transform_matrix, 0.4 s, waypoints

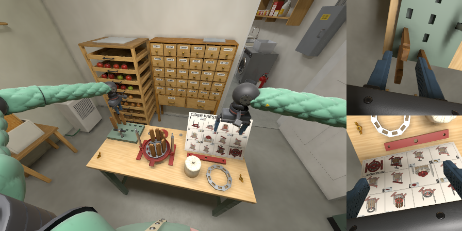R 568 -189 353, 0 0 -100, 0 100 0, 110. L 790 577 191, 0 0 -100, -100 2 0, 36. Camera 147 17 798, 73 13 -67, 17 -99 0
right matrix: -1.000 0.001 -0.002 0.568 0.001 1.000 -0.003 -0.189 0.002 -0.003 -1.000 0.353; gripper: 0.110
left matrix: -0.017 -1.000 0.005 0.790 -1.000 0.017 0.000 0.577 0.000 -0.005 -1.000 0.191; gripper: 0.036

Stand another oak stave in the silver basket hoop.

right matrix: -1.000 0.001 -0.001 0.568 0.001 1.000 -0.001 -0.189 0.001 -0.001 -1.000 0.353
left matrix: -0.025 -1.000 0.002 0.790 -1.000 0.025 -0.001 0.577 0.001 -0.002 -1.000 0.155
